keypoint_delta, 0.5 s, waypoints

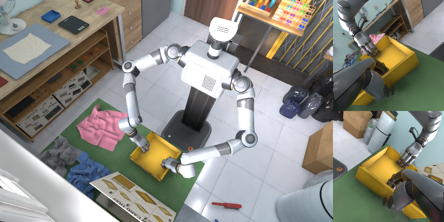R -60 1250 522, -2 100 1, 82 2 -58, 30, tips 17 32 122, 26 78 125, 6 78 125, -15 76 121. L 130 1251 385, 1 100 -1, 79 -1 -61, 30, tips 17 -32 122, 26 -79 125, 6 -79 125, -15 -77 121. Base. Camera 1274, 7 84 53, 100 -8 0

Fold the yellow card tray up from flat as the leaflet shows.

R482500512511501493494500505t500500500i500496499m500498500r500500500 L517500487488501510510500493t500496499i500505499m500504499r500501500 B500500500
